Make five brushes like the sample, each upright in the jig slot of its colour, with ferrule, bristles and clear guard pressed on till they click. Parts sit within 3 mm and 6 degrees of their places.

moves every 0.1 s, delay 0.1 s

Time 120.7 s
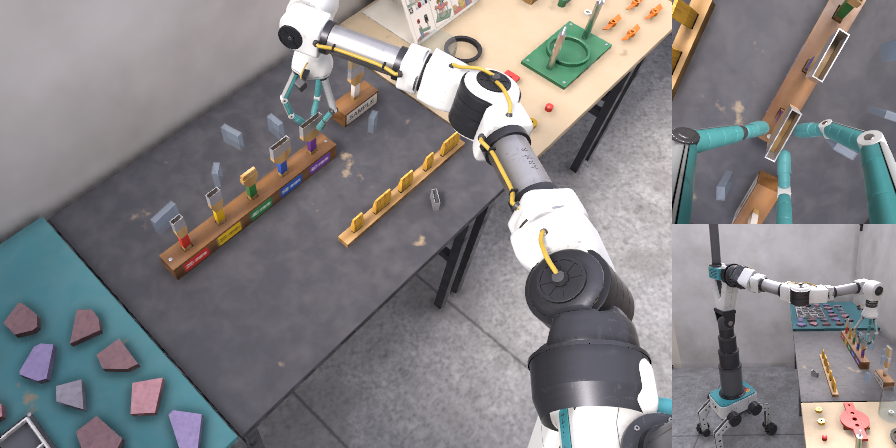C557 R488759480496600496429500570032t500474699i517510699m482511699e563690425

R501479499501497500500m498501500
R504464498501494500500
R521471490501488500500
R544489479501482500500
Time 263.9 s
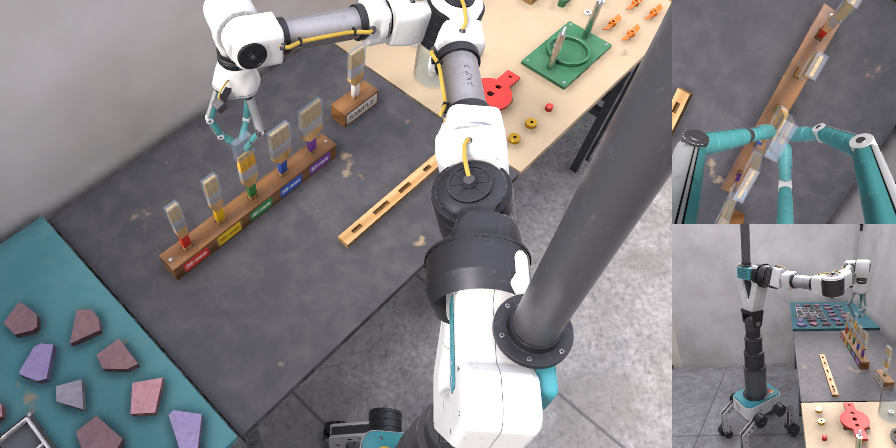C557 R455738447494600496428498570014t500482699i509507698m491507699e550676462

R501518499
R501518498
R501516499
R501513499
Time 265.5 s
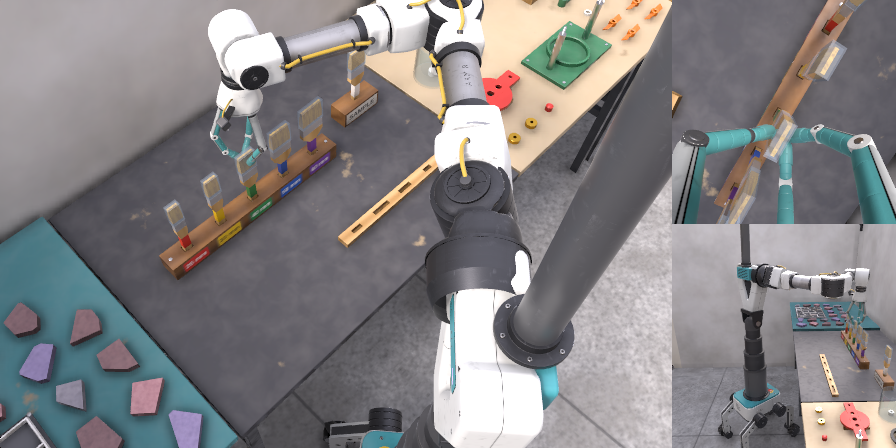C557 R455750447494600496428499570010t500483699i507506698m494506698e550677462

R502506499t500520493m514484491
hold
Ri486485493m514483492
R501500499
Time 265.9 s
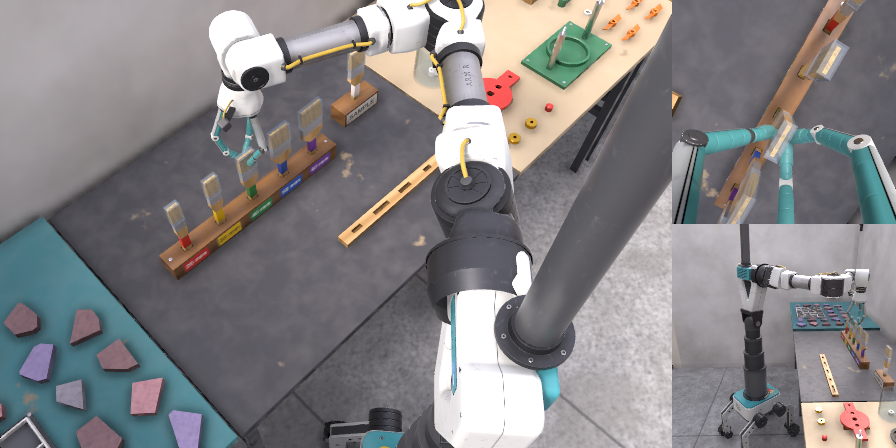C557 R455750447494600495428499570009t500483698i506505697m495506697e550677462

R501496498
R501493499
R500491499
R501491499i487485493m513482492
hold
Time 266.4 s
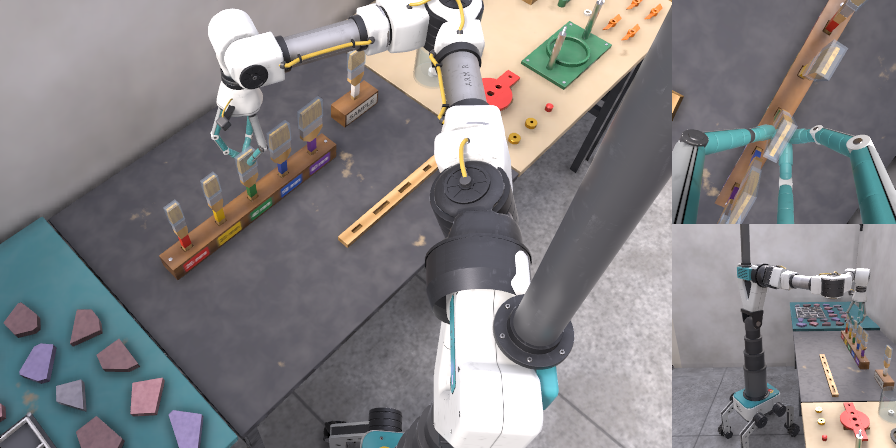C557 R455749447494600495428499570009t500483699i506505698m495505697e550677462

hold
Ri489485493
hold
hold
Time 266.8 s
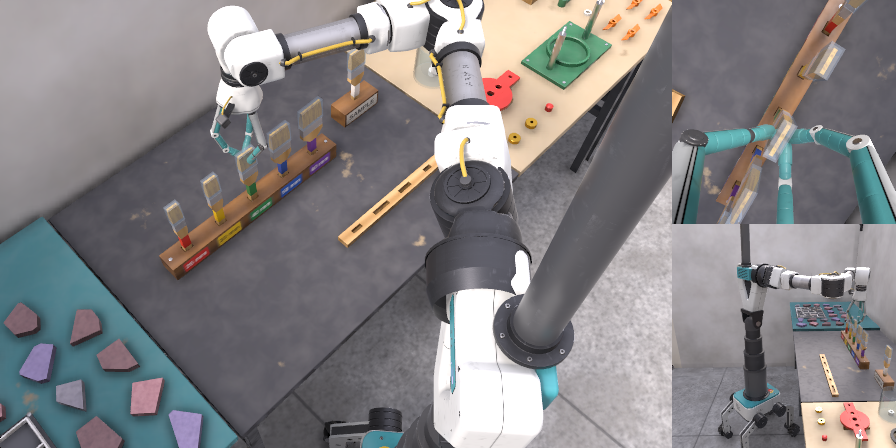C557 R455748447494600495429499570009t500483699i506505698m494505698e551677462

R500501499
R501505499t500516495i491489495m510488494
R501505499t500505498i497496498m503495498
Rt500499500i501500500m499500500
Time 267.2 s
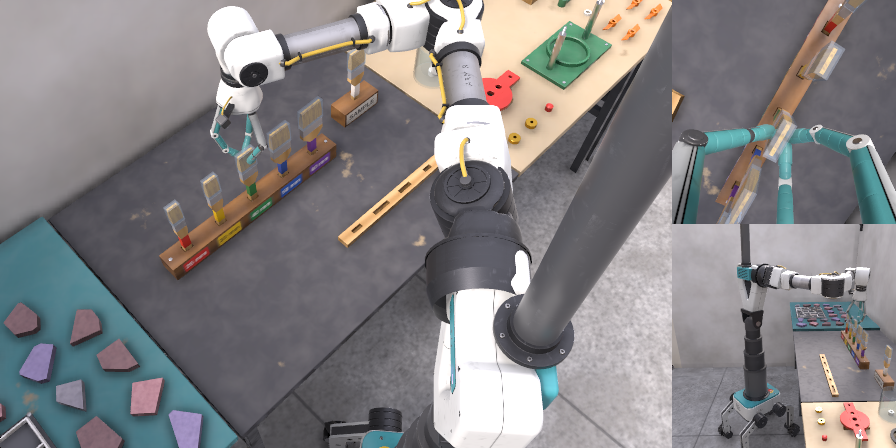C557 R455748447494600495429499570009t500482699i506505698m494505698e550677462

Rt500499500i501501500m499501500
Rt500499500i502501500m498501500
Rt500499500i502501500m498501500
Rt500495500i507503500m493503500
Rt500495500i509504501m490504501
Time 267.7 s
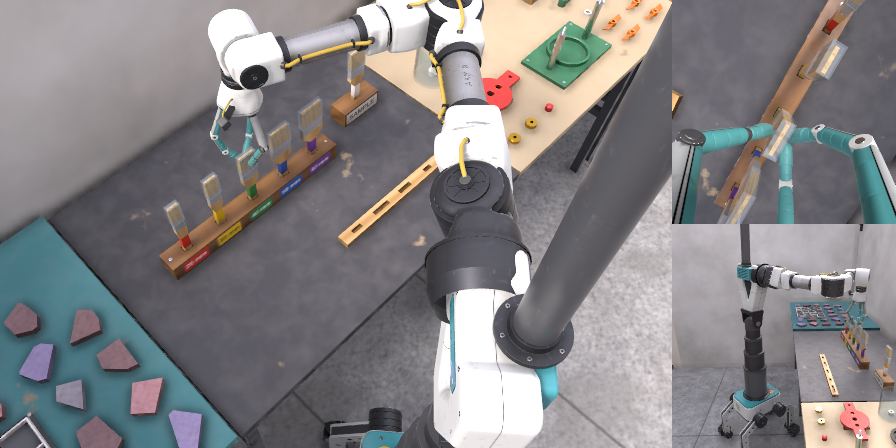C557 R455750447494600495429499570015t500479699i508507698m492507698e551677462

Rt500497500i508504501
Rt500501500i505502501m495502501
R501496498t500503500i503501501m497501501
R501484498
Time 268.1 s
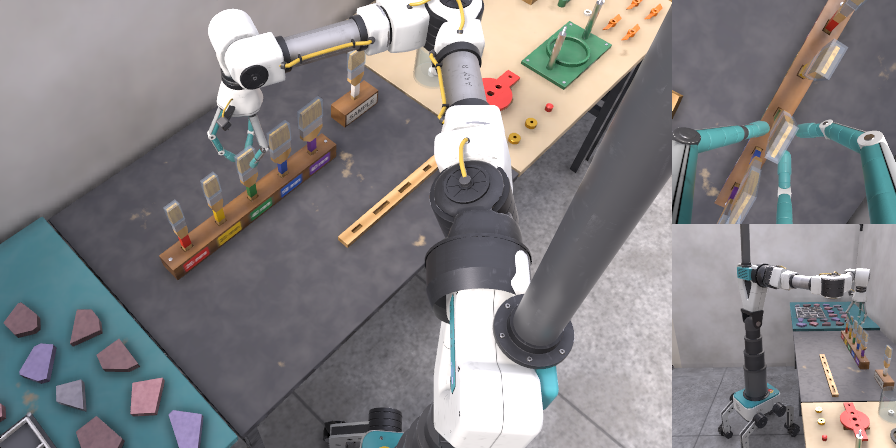C557 R455750447494600495429499570031t500475699i517511699m483511699e551677462

R502469496
R510456488
R521451478
R535451465e523493499
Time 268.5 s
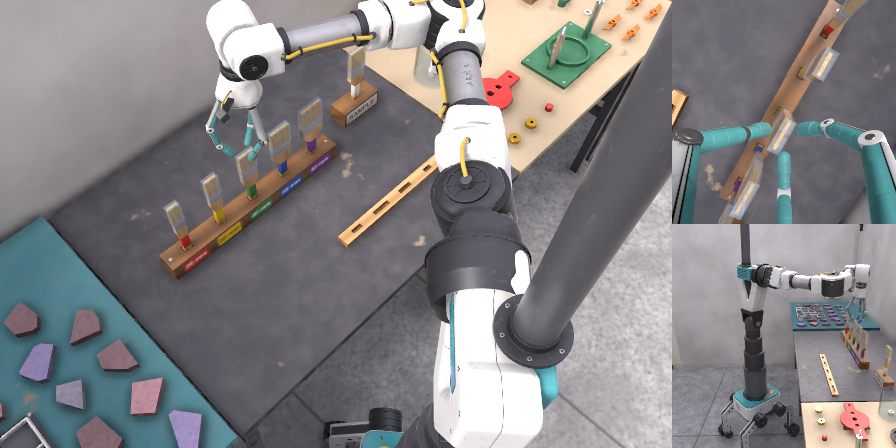C557 R456742446494600495429499570031t500478699i519511699m481511699e551676462

R545455456e529494499
R548460453e530496497
R544465456
R531477469
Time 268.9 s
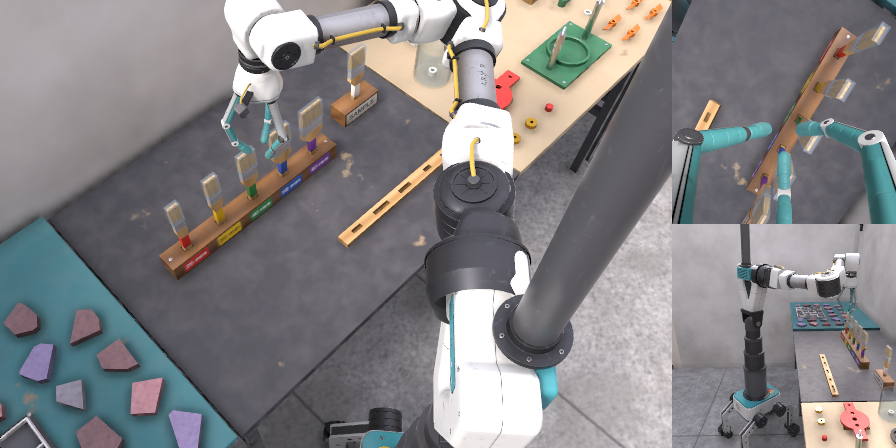C557 R468727434493600496429498570031t500478699i519511699m481511699e559674461

R517487483
hold
hold
hold
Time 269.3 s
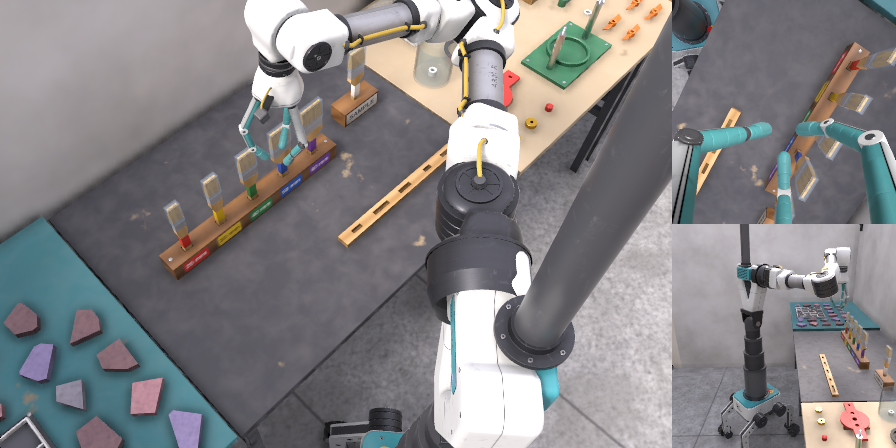C557 R476722427494600496429498570031t500478699i519511699m481511699e563674461

hold
hold
hold
hold
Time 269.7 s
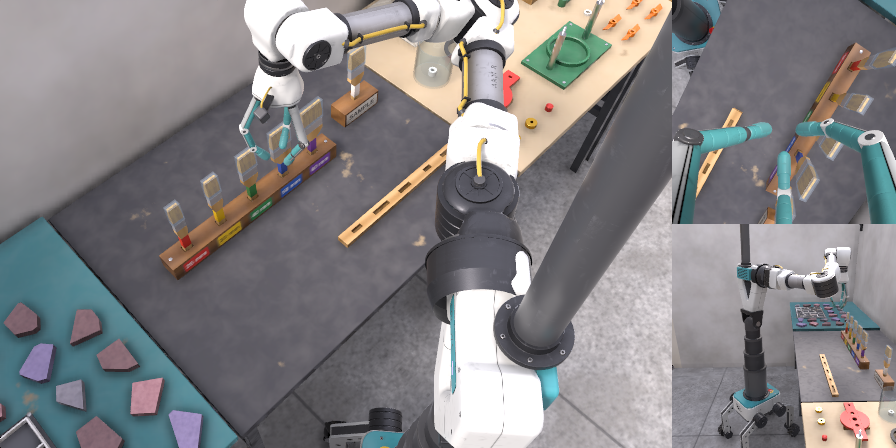C557 R476722427494600495429499570031t500478699i519511699m481511699e563674461

hold
hold
hold
hold
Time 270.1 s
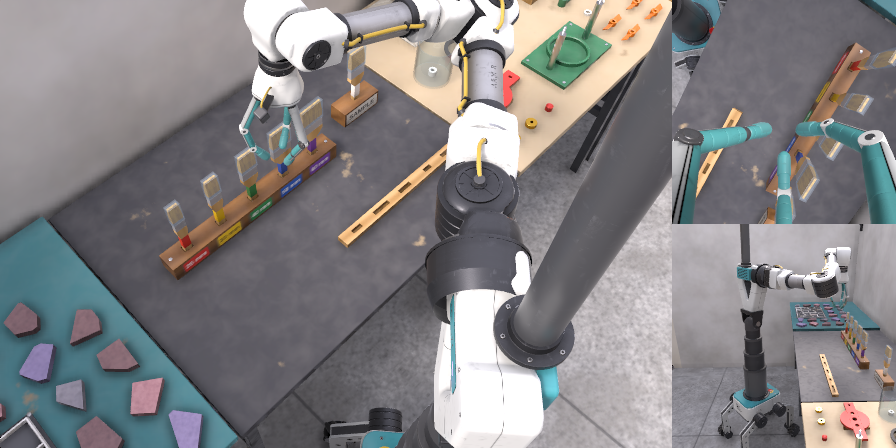C557 R476722427494600495429499570031t500478699i519511699m481511699e563674461

done
